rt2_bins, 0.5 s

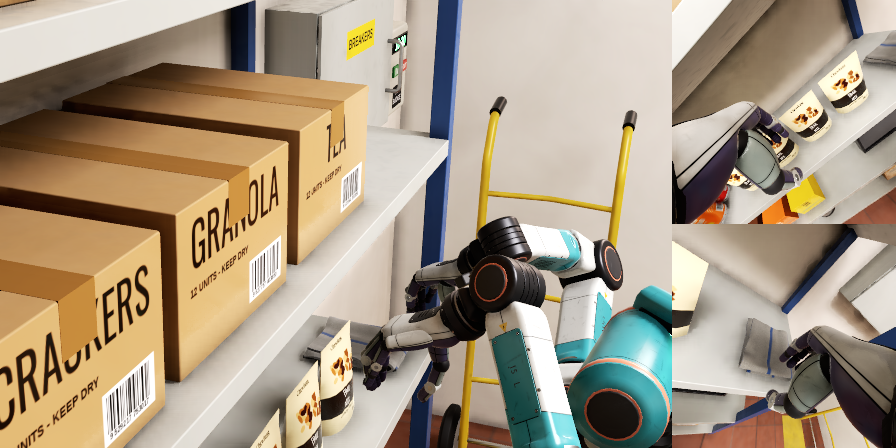R 234 -445 1029, 6 -13 -99, 37 -92 14, 46, tips 15 18 122, 21 78 123, 4 78 123, -12 79 120, -27 80 107. L 475 -119 1127, 10 -11 -99, -64 75 -15, 49, tips 15 -16 122, 21 -79 123, 4 -80 123, -12 -80 119, -28 -81 106. Camera 1100 908 1804, -42 -84 -35, -90 44 3

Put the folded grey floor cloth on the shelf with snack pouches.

0 122 136 135 132 130 128 105 128 128 128 128 128 128 128 128 128 128 128 128 128 128 128 128 128 128 128 128 128 122 128 128 128 128 128 128 128 128 128 128 128 128 128 128 128
